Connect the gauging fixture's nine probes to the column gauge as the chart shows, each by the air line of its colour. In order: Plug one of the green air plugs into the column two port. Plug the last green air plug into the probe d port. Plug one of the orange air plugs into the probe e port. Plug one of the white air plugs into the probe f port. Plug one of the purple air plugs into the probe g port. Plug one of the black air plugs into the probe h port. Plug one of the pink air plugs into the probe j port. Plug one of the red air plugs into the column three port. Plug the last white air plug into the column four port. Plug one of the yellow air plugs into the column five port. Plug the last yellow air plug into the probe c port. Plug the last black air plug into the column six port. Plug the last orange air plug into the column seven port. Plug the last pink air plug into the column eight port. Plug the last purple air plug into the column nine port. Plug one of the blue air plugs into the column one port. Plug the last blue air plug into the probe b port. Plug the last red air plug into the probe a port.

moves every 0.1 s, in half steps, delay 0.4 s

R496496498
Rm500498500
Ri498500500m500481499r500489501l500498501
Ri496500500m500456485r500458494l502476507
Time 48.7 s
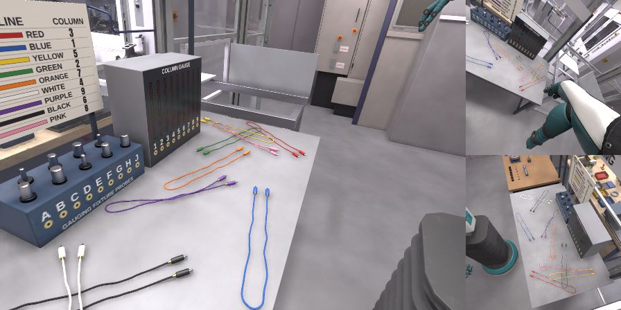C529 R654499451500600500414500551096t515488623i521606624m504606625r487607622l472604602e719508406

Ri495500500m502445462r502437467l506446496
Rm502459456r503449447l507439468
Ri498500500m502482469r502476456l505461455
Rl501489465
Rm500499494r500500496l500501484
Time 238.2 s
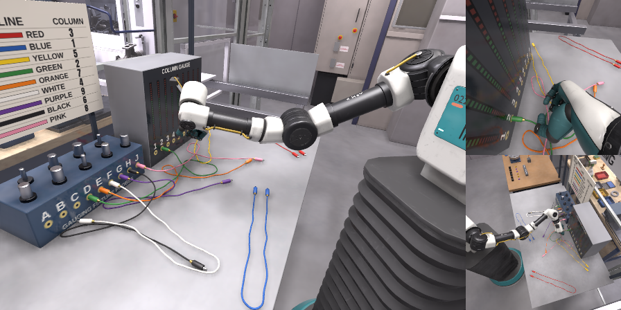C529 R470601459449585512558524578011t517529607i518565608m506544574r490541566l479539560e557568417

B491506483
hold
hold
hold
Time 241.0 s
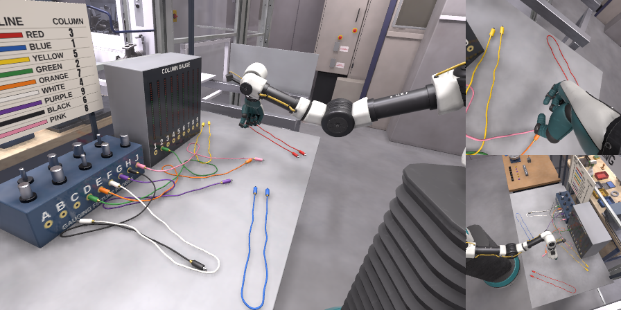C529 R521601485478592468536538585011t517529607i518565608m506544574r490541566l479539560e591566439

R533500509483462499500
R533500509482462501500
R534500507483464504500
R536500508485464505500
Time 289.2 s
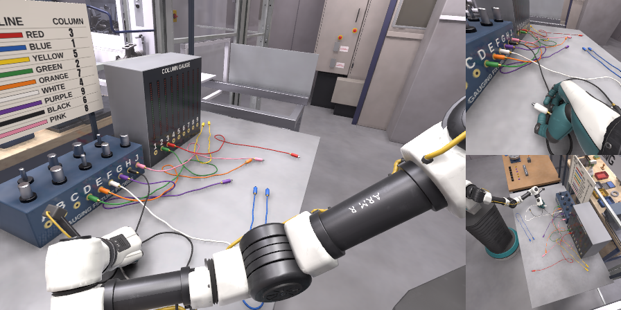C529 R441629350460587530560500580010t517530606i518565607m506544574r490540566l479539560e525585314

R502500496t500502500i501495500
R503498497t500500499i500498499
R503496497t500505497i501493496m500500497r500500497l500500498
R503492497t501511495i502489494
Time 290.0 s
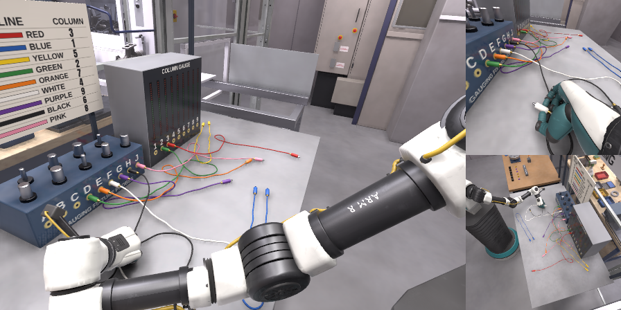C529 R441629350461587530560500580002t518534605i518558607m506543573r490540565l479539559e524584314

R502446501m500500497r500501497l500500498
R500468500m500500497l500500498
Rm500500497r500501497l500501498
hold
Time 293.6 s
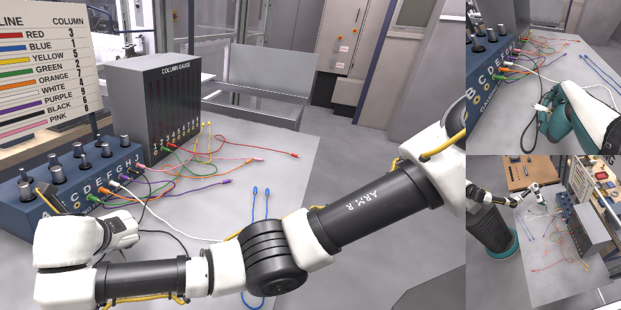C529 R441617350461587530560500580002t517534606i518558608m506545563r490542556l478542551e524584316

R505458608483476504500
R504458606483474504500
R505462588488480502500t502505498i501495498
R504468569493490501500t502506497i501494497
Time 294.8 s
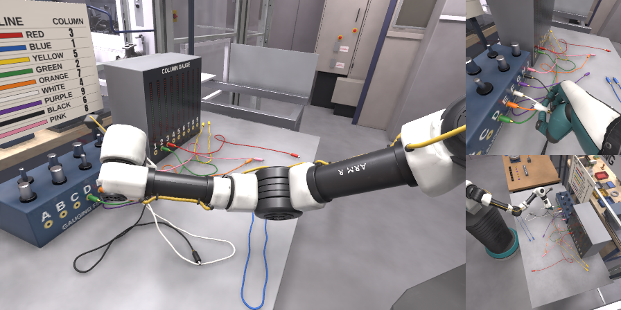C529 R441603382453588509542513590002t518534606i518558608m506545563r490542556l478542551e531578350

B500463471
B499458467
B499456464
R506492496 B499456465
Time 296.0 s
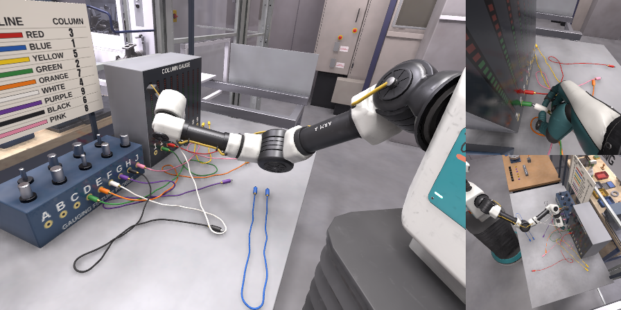C529 R456603448456588518559513579002t518534606i518558608m506545563r490542556l478542551e538578397

hold
hold
hold
hold
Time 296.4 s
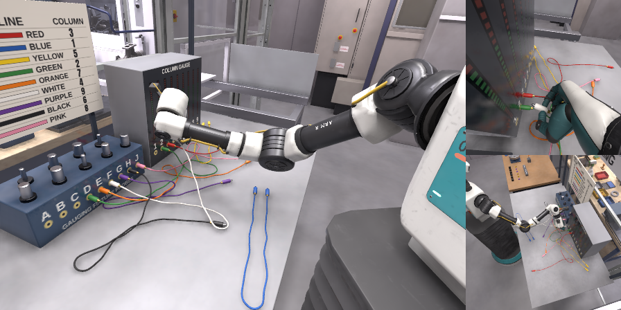C529 R457602448456588519560513579002t518534606i518558608m506545563r490542556l478542551e538578399

hold
hold
hold
R508506516499496502500
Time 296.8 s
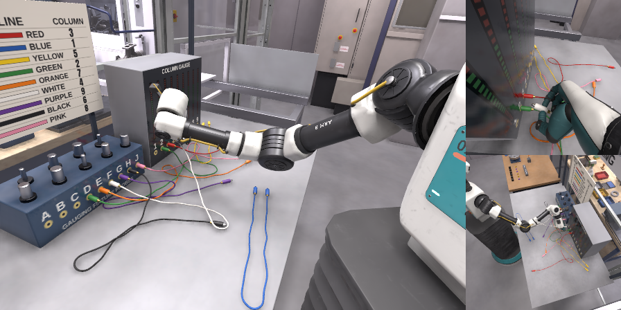C529 R457603450456588518560513579002t518534606i518558608m506545563r490542556l478542551e538578399

R515516537498490504500
R522528557498480510500
R525536566497472514500t500505498i501494497
R526540569494468515500
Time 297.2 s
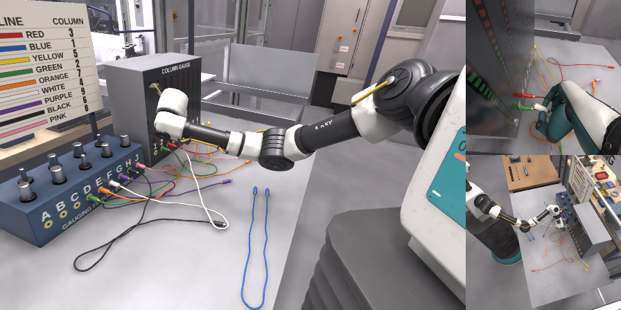C529 R457603449456588518560513579002t518534606i518558608m506545563r490542556l478542551e538578399

R520538567493470512500t500506497i501493496
R513534557494478510500t501508496i502492495
R505528545497486507500t501509496i502491495
R498518527t501510495i502490494
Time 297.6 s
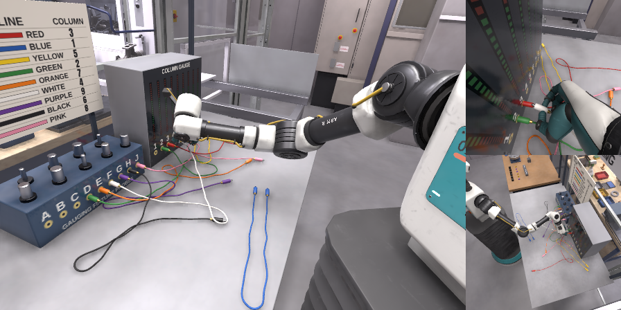C529 R460610460449585510547518586002t518534606i518557608m506545563r490543556l478542551e549575410

R495508513t501511495
R495500502t501509496i501491495
R500498500t501505498i501495497m500500499r500501500
Rt501504499i501496498
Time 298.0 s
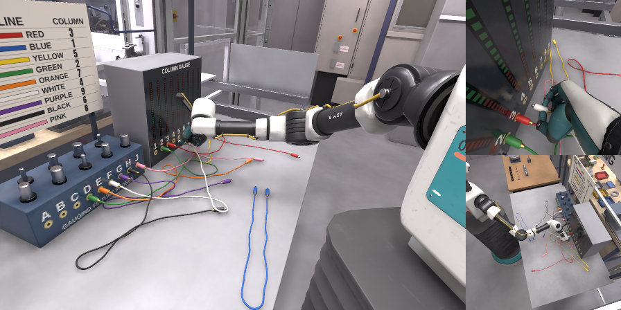C529 R462617471443582499533524591001t517535605i519557608m506545563r490542556l478542551e557569418

hold
Rt501504498
hold
hold
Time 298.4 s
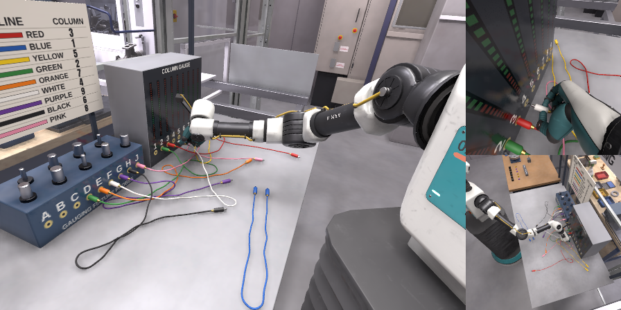C529 R461618472443582499533524591002t517535606i518557608m506545563r490543556l478542551e556570416

R493494501
R485494505
R482496506
R488496504
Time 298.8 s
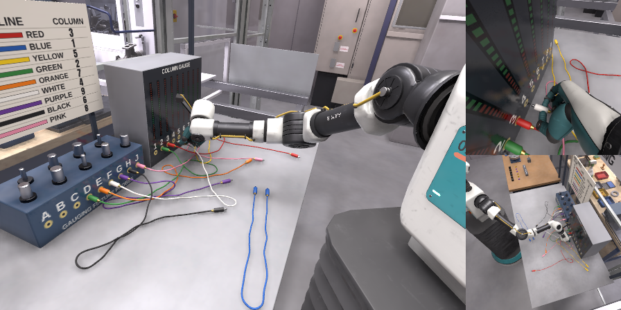C529 R461618472443582500533524591002t517534606i519557608m506545562r490543556l478542551e556570416

hold
R497494501
R498494499t501505498i501494497
R496494498
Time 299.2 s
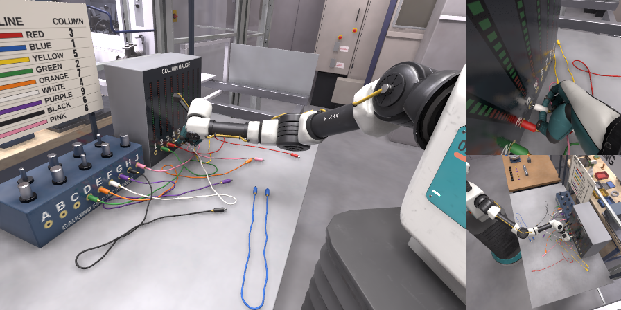C529 R458618473443582499533524591002t517534606i519557608m506545562r490543556l478542551e551571414

R497494497t502506497
Rt502507497i501492496
Rt502509496i501491495
Ri502490495
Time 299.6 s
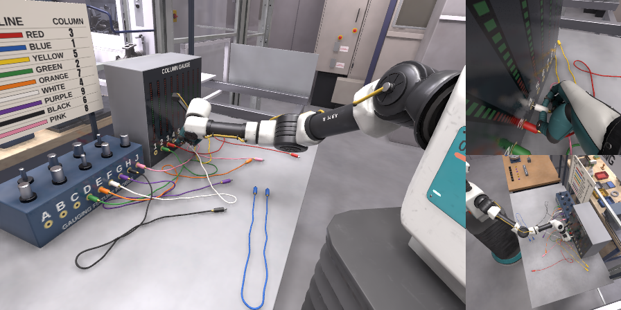C529 R458618474443582499533524591002t517535606i519557608m506545562r490543556l478542551e549572413

Rt502511495i502489494
R497496497t503516492i503485491m500500501
R494496498t503517490i504484489
R490494498t503518490i504482488
R488494497
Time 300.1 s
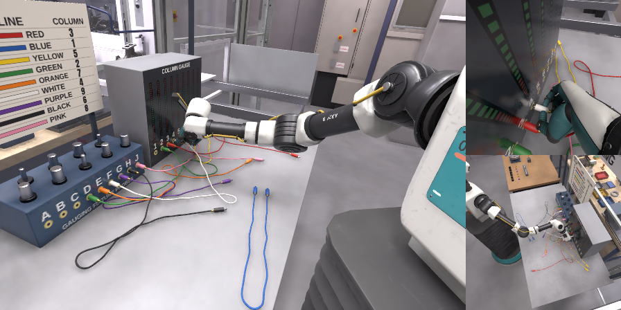C529 R457618474443582500533524591001t517535605i518557608m506545562r490543556l478542551e549572412

R486492498
R481492499
R480490501
R482490497
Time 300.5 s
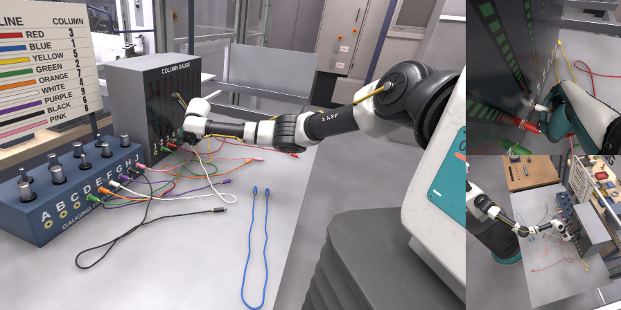C529 R457618474443582500534524591000t517536605i518557608m506545563r490543556l478542551e548572412

R491490496
R500494496
R503496497
hold
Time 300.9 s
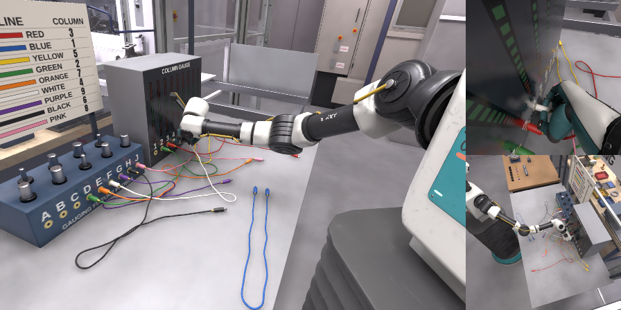C529 R455618475443582500534524591000t516536605i518557608m506545563r490543556l478542551e545572410

R500496496
hold
hold
Rt502509496i502490495
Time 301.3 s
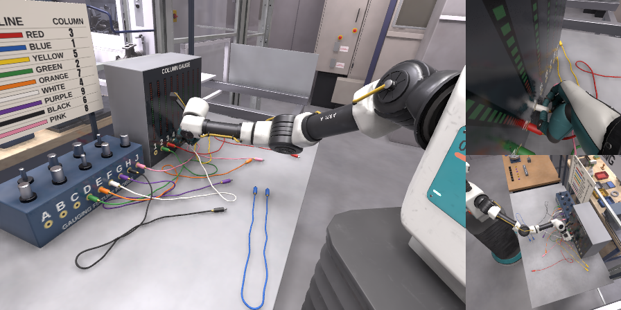C529 R456618475443582500534524591000t516536605i518557608m506545563r490543556l478542551e546572411

R497494497t499500500i500499500
R499492497t500498500i500502500
R501490498t500496502i499504500
R505484498t501493501i499507499m500499503r500499502l500499501
R508474497501498498500i499507499m500499507r500500504l501497503
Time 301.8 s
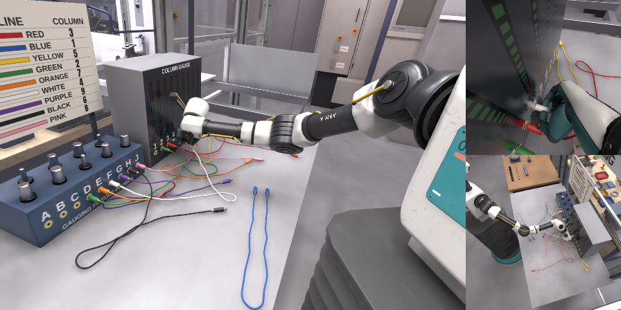C529 R456618475443582500534524591001t516536605i518557608m506545563r490543556l478542551e546572411

R506462496508492497500t501498500i500504500m500498507r500499505l500499504
R500454496515486495500m500500506r500497505l501499503
R491452496519482495500i500499500m500500504r500497504l500501504
R487454495520480493500m500500503r500498503l501499504
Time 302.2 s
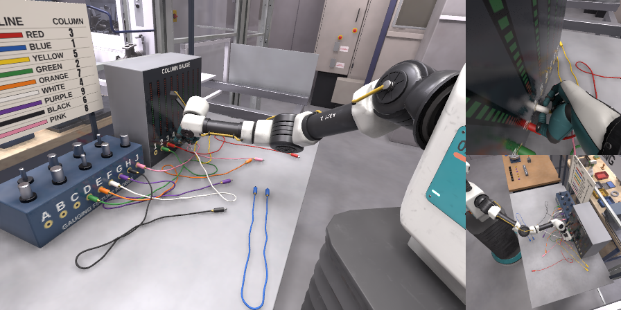C529 R456616475443582500533524591009t516530607i518563608m506544565r490543557l478541551e547571411

R486460497518484494500m500500502r500500502l501499504
R489464495512488496500r500500502
R493478497l500500501
Rm500500501r500500502
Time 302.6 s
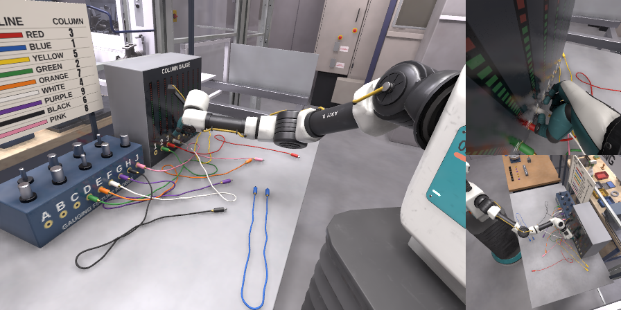C529 R455608474446584502525514596011t517529607i518566608m506544572r490540563l478540556e549569414

hold
R501494498
hold
R501494498502498501500i500499500
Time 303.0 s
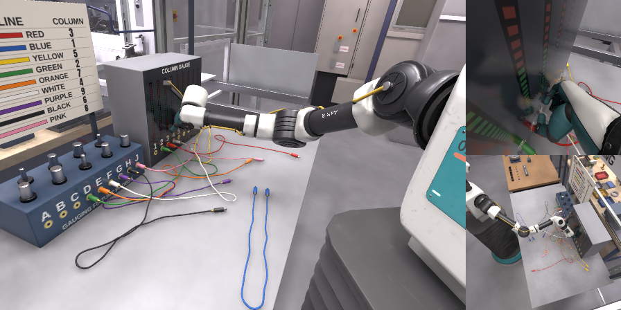C529 R453603474448585505519506598010t517529607i517565608m506543574r490540565l479539559e549569414

hold
hold
hold
B499499500
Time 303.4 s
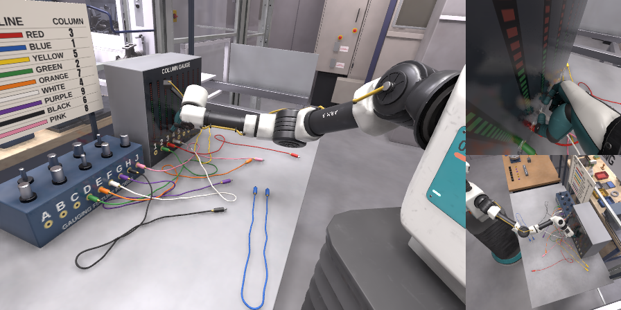C529 R453603474447585505519506598010t517529607i517565608m506543574r490540566l479539559e549569414

B498497500
B496493500
B494489500
B491485500
R501498503i500502501 B489482500
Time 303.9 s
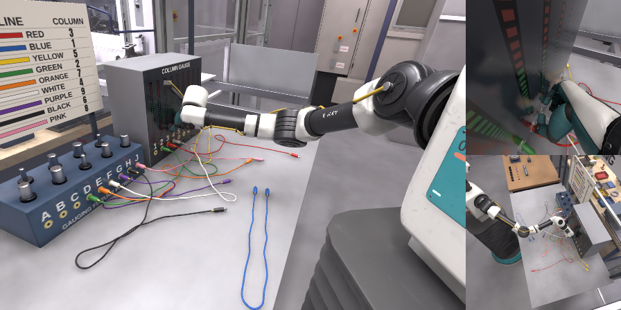C529 R453603474447585505518506598010t517529607i517565608m506543574r490540566l479539559e549569415

B487478500
B485475500
Ri499503501 B483473500
Ri499505502 B481470500
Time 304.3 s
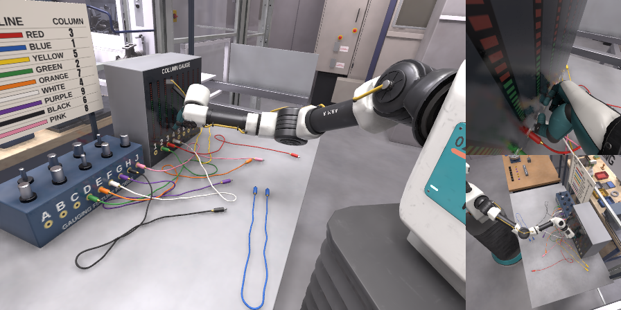C529 R455603478447585505518505598008t517529607i518562607m506543574r490540566l479539559e551569419

B480468500
Ri499504501 B479465500
B479464500
Ri499504501 B478463500
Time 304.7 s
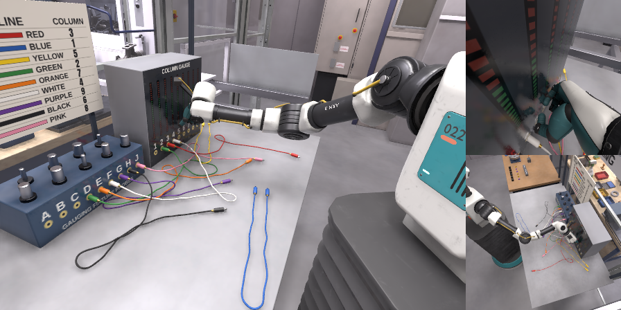C529 R459603490447585505518505598009t517529607i518563607m506543574r490540566l479539559e555569430

B478463500
B477463500
Ri499505502 B477463499
B477463500
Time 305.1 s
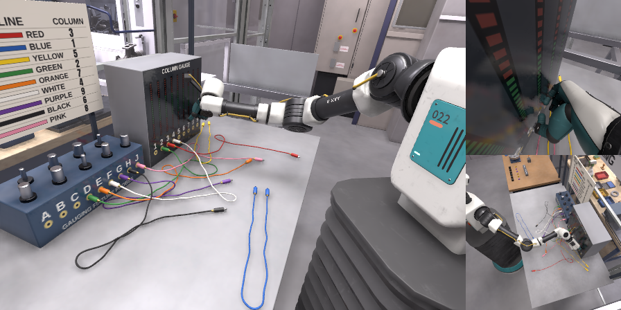C529 R466603505447585505518506598009t517529607i518564607m506543574r490540566l479539559e561569446

B478463500
Ri500499500 B479465500
R500494494500500500500i500497499 B480467499
B481469500
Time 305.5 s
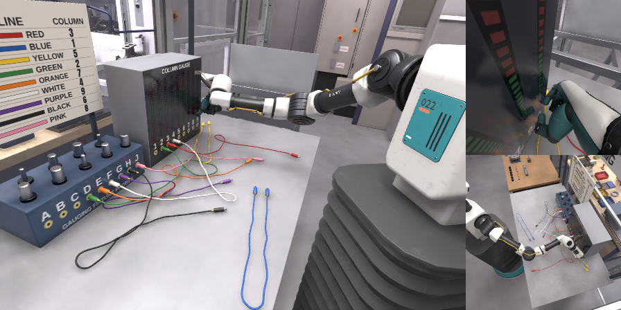C529 R473603523447585505519505598010t517529607i518564607m506543574r490540566l479539559e568569463

Ri500498499 B482471500
B484473500
B486477500
B488480500
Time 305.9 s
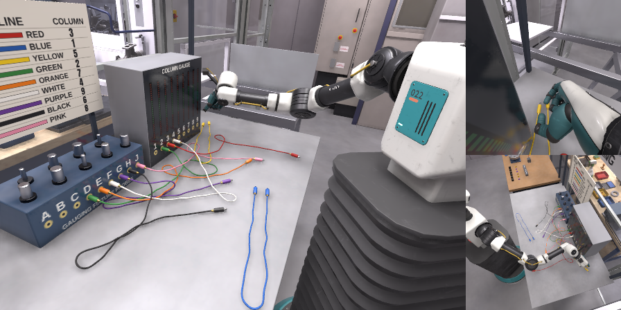C529 R478603539447585505518506598011t517529607i517567609m506543574r490540566l479539559e574569479

B489483500
B492487500
B494491500
B497495500
